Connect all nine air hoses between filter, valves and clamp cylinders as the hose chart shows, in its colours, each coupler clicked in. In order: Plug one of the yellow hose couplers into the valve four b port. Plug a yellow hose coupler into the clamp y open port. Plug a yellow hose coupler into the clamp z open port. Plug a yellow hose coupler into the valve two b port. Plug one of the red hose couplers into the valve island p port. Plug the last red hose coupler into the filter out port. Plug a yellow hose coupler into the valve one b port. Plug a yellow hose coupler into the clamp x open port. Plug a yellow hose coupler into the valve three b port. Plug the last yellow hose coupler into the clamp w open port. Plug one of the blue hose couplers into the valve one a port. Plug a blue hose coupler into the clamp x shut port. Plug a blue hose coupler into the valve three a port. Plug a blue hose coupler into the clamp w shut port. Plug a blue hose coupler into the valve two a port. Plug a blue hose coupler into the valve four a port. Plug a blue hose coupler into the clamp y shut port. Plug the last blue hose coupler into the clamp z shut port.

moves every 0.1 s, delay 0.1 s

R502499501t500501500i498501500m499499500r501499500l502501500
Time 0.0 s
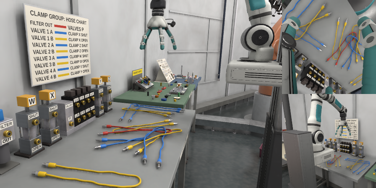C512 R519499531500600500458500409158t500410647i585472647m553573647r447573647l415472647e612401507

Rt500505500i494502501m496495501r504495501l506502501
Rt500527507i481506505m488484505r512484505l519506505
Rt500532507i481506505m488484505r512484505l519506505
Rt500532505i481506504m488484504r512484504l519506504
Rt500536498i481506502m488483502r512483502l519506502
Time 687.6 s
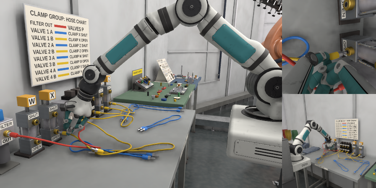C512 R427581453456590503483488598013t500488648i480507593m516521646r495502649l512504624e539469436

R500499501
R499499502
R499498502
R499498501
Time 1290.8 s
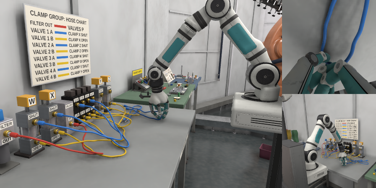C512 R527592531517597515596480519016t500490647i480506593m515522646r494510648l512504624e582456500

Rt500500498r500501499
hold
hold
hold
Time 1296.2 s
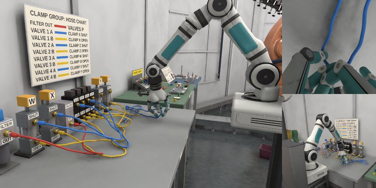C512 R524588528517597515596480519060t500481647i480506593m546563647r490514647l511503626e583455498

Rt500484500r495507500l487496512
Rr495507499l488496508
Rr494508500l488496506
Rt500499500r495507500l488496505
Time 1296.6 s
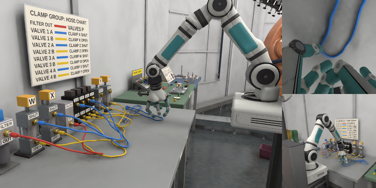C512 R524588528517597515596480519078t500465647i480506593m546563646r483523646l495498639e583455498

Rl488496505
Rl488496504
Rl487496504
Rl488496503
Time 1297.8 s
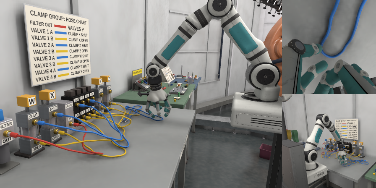C512 R524588528517597515596480519062t500465647i480506593m529540647r480527646l494498637e583455498

Rl512504491
Rl511504492
Rl510504492
Rl508503493
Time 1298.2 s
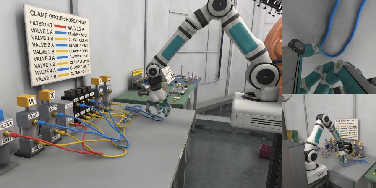C512 R524588528517597515596480519055t500466646i480506593m523531647r480527646l508503627e583455498

hold
hold
R500496503500498500500l502500499
R498491506501496501500
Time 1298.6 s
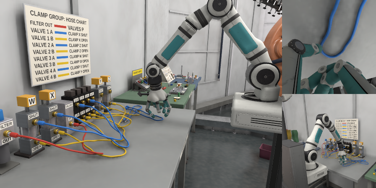C512 R524588529517597515596480520055t500466646i480506593m523531647r480527646l512504623e583455498

R495484511503493501500
R492478515504489501500
R489477518503487502500
R487479520503486502500
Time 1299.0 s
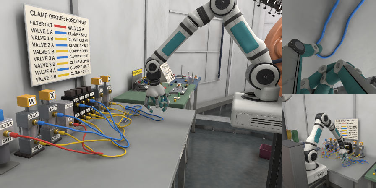C512 R520579535512597522592481534055t500466646i480506593m523531647r480527646l512504624e587453498

R482485522503485502500
R477491523502485503500
R474495524501485504500
R473496525502484504500
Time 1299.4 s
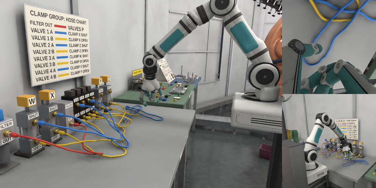C512 R511575544504596526584483551055t500466646i480506593m523531647r480527646l512504624e587453499

R473496525503484504500
R474496526503485504500
R475494528503485504500
R476495528504485504500
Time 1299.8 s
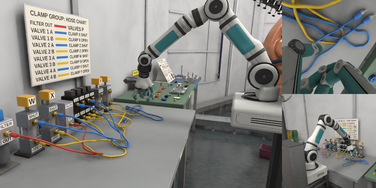C512 R497573557491595529569485571055t500466646i480506593m523531647r480527646l512504624e582458505

R477499527504486504500
R477504525503489503500
R477509523502493502500
R478514521501495502500
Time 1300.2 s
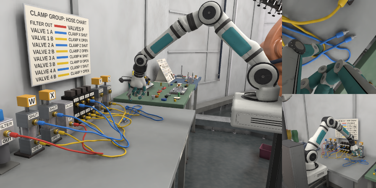C512 R486575568482593531557484581055t500466646i480506593m523531647r480527646l512504624e576464510

R482516518501496502500
R487516515501497502500
R492514509
R496512504
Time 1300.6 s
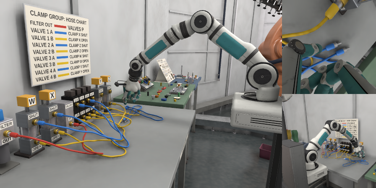C512 R480583574479593531553484583055t500466646i480506593m523531647r480527646l512504624e571472515

R499508502
R500504501
hold
R501500500
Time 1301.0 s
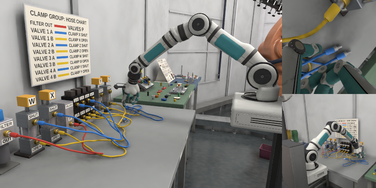C512 R479585575479593531553484583055t500466646i480506593m523531647r480527646l512504624e569473516

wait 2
Rt500510500m494492500r505493501
Rt500513502
Rt500514501r505493501
Rt500511500r505493501
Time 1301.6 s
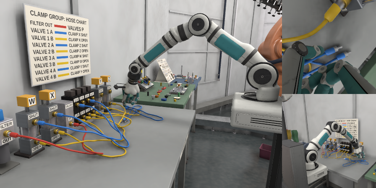C512 R479585575479593531553484583039t500475648i480506593m518525647r484522648l512504624e569473516

Rr506492499
Rt500503499
hold
Rr502498499
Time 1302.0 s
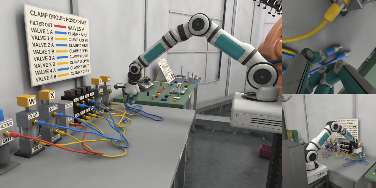C512 R479585575479593531553484583025t500484647i480506593m517523647r490514647l512504624e569473516

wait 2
R501501500500500501500
R501503500499501501500
R502505501498501502500
R502506501498502503500
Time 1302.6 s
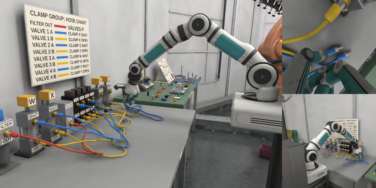C512 R479586575479593531554485583025t500484647i480506593m517523647r490514647l512504624e569474516

R502506501498502503500
R502506501498502502500
R502506500498502502500
R501506500499501502500
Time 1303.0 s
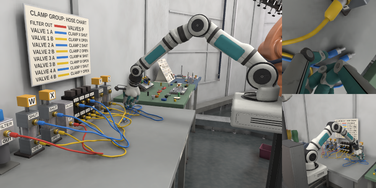C512 R479590575476593529557490581025t500484647i480506593m517523647r490514647l512504624e569475517

R501505500499501502500
R501504500
R501503500
R502503500
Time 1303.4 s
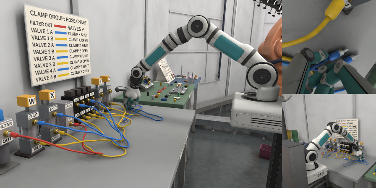C512 R479592575474593528558492581025t500484647i480506593m517523647r491514646l512504624e569475518

R502502500
R501502500
hold
hold
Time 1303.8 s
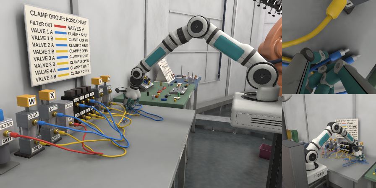C512 R479593575474593528558492581024t500484647i480506593m517523647r492513646l512504624e569476518

hold
hold
hold
hold
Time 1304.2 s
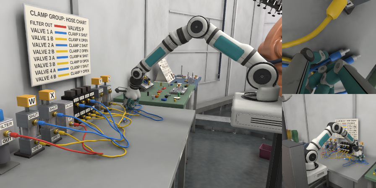C512 R479593575474593528558492581024t500484647i480506593m517523647r492513646l512504624e569476518

hold
hold
hold
hold
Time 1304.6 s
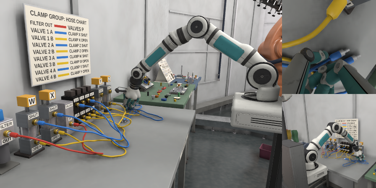C512 R479593575474593528558492581024t500484647i480506593m517523647r492513646l512504624e569476518

hold
hold
hold
hold
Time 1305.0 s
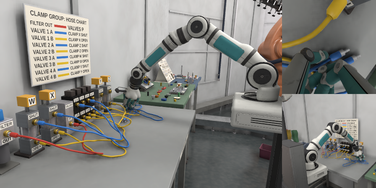C512 R479593575474593528558492581024t500484647i480506593m517523647r492513646l512504624e569476518

hold
hold
hold
hold
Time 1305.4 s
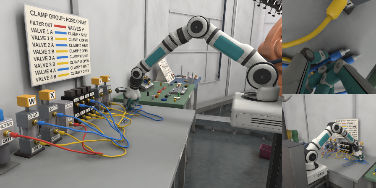C512 R479593575474593528558492581024t500484647i480506593m517523647r492513646l512504624e569476518

hold
R501502500
hold
R500503500
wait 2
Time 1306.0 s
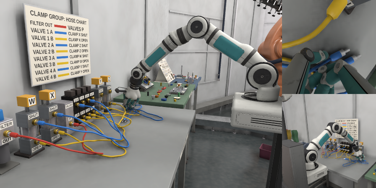C512 R479593575474593528558492581024t500484647i480506593m517523647r492513646l512504624e568476518

R501503500
Rr504492499
Rt500511500
Rt500510501
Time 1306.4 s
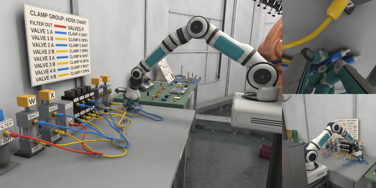C512 R479593575474593528558492581023t500484647i480506593m517523647r493512646l512504624e568476518

hold
hold
Rt500502499
hold
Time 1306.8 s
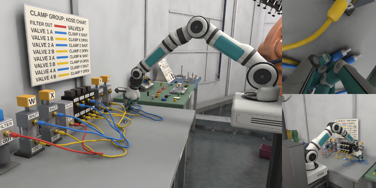C512 R479593575474592528558492581016t500492649i480506593m517523647r496510647l512504624e568476518

hold
Rr500495499
hold
hold
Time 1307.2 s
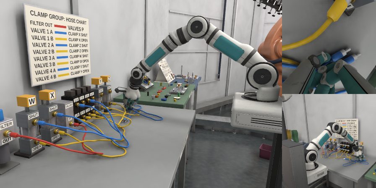C512 R479593575474592528558492581015t500491649i480506593m517523647r496509647l512504624e568476518

R502502501
R502501501
R502499501
R502496500
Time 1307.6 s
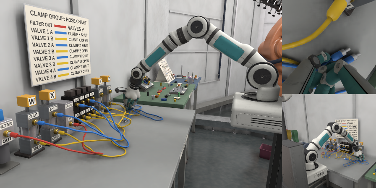C512 R479593575474593528558492581016t500490649i480506593m517523647r496509647l512504624e569476518

R502494500
R502493500
R501494500
R501495500
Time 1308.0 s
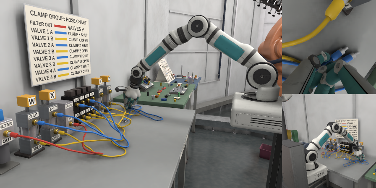C512 R479591575474593528558492581016t500490649i480506593m517523647r496509647l512504624e569475518

hold
R501498500
hold
hold
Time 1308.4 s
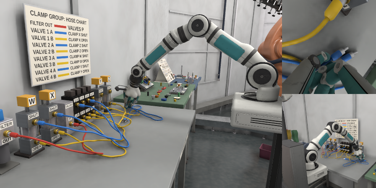C512 R479590575474593528558492581016t500490649i480506593m517523647r496509647l512504624e570474517

R501497500
R501495500
R502491500
R502488500500499500500
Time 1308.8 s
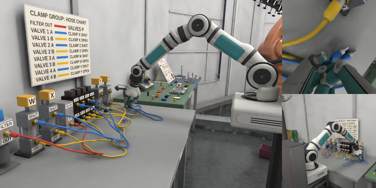C512 R479589575474593528558492581016t500490649i480506593m517523647r496509647l512504624e570473517

R502486498
R502484495500498500500
R501481491500497500500
R500479488500497500500
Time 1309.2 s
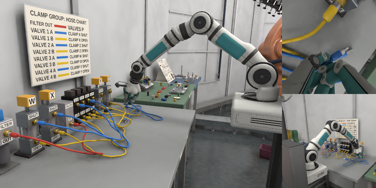C512 R479583573474593527556492582016t500490649i480506593m517523647r496509647l512504624e573469515

R500478486500496499500
R500478485500496499500
R498481483501495499500
R497483481501495499500
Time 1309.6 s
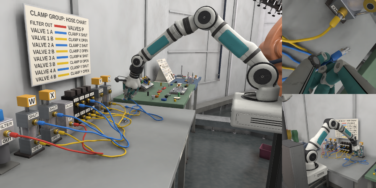C512 R478573567473593526551491585016t500490649i480506593m517523647r496509647l512504624e576464511

R496486480500495500500
R495488478500494500500
R495489477500494500500
R494488476500494500500
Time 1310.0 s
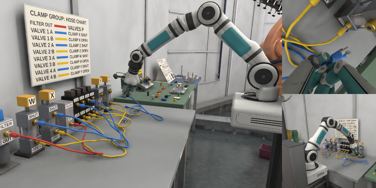C512 R476568557471593525543490589016t500490649i480506593m517523647r496509647l512504624e577461506

R495489477500494499500
R495490477500495499500
R494490476500495500500
R494491476500495500500
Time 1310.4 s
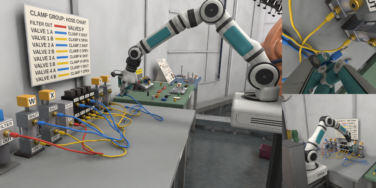C512 R473563547470593523536489593016t500490649i480506593m517523647r496509647l512504624e578459502

R495493476500496500500
R495494476500496500500
R495494476499496500500
R495493475499496501500
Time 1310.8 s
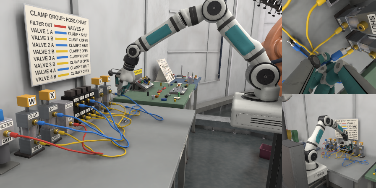C512 R470561537469593521530488595016t500490649i480506593m517523647r496509647l512504624e578459499

R495493476500496501500
R495494478500496500500
R496496484500497500500
R499497490
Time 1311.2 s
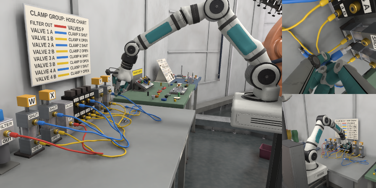C512 R467559525467593519524489596016t500490649i480506593m517523647r496509647l512504624e578458495

R501498496
hold
R501499500
hold
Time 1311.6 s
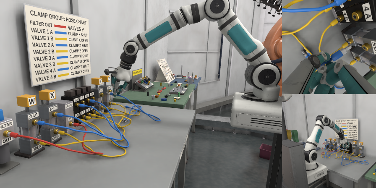C512 R466558523467593519523489597016t500490649i480506593m517523647r496509647l512504624e578458494

hold
hold
R500498497
R498498493
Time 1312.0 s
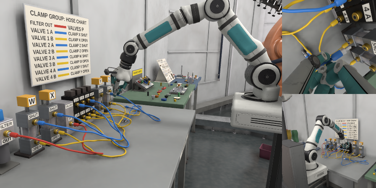C512 R466558523467593519523489597016t500490649i480506593m517523647r496509647l512504624e578458494

R496497487499501500500
R494496482
R492496480499501500500
R491496480499502500500
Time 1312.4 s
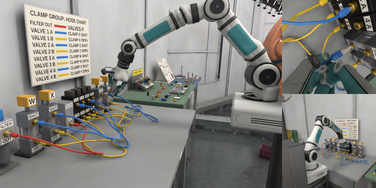C512 R463557515467593518524490596016t500490649i480506593m517523647r496509647l512504624e577459491

R492495480
R492495479499501500500
R492497479499502500500
R492498480
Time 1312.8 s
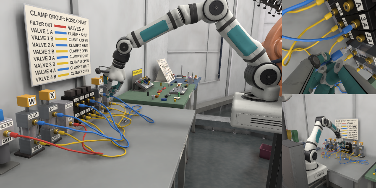C512 R459556506468593518527491596016t500490649i480506593m517523647r496509647l512504624e574461488

R493499483499501500500
R493502486498502500500
R492503488
R492503489499502500500
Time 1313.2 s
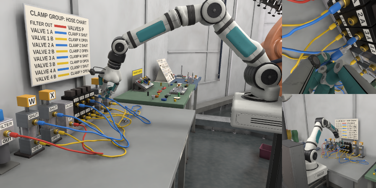C512 R454557499469593517529492595016t500490649i480506593m517523647r496509647l512504624e570464486

R493504491
R494504494499501500500
R495506498
R496506501
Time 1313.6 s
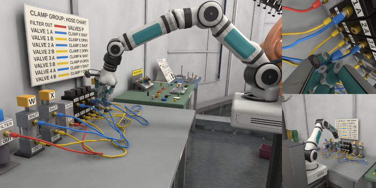C512 R451560496470594517531493595016t500490649i480506593m517523647r496509647l512504624e567467485

R497507502
R496506502
R496506502
R496506502
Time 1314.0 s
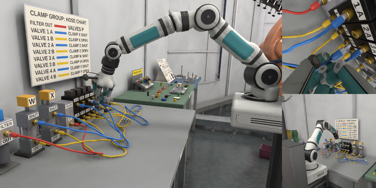C512 R449563497470594517531493595016t500490649i480506593m517523647r496509647l512504624e564470485

R497504502
R499502501
hold
hold
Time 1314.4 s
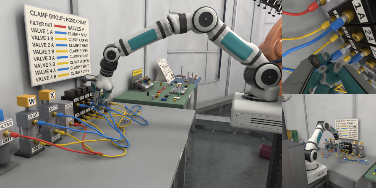C512 R448565497470594517531493595016t500490649i480506593m517523647r496509647l512504624e563472485

hold
R500499501
R499498501
R498498501500499499500
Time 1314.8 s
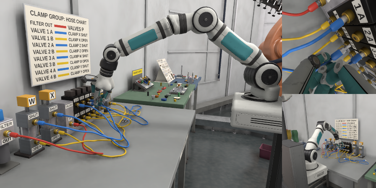C512 R447565497470594517531493595016t500490649i480506593m517523647r496509647l512504624e563472485

R497498500499499498500
R496498500
R496499501
R498499501500499499500
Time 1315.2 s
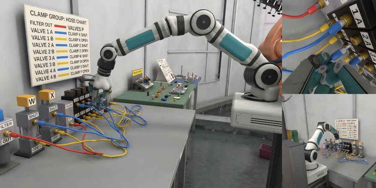C512 R445565497471595516530493595016t500490649i480506593m517523647r496509647l512504624e561475485

R499498501
R500498500
hold
hold
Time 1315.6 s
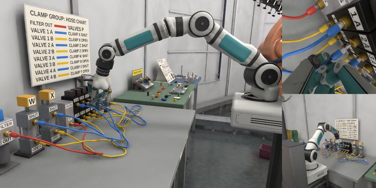C512 R444565497472595515529493595016t500490649i480506593m517523647r496509647l512504624e560476485

hold
R501498501
hold
R500498501
R499498501
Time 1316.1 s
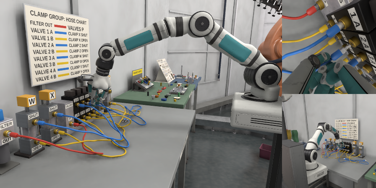C512 R444565497472595515529493595016t500490649i480506593m517523647r496509647l512504624e560476486

hold
R500499501
R500499501
R500499502
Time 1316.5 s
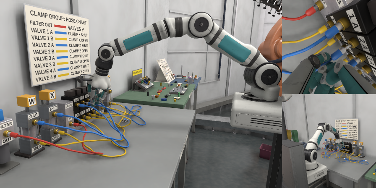C512 R443565497472595515529493595016t500490649i480506593m517523647r496509647l512504624e559477486

R499498502
hold
hold
hold
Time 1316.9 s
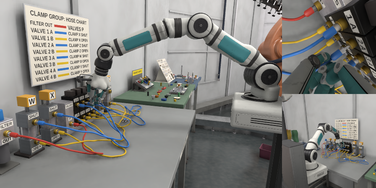C512 R443564498472595515529493595016t500490649i480506593m517523647r496509647l512504624e559477486

R501499500500498500500
R501499501500496501500
R501498501500495502500
R501498501500495502500
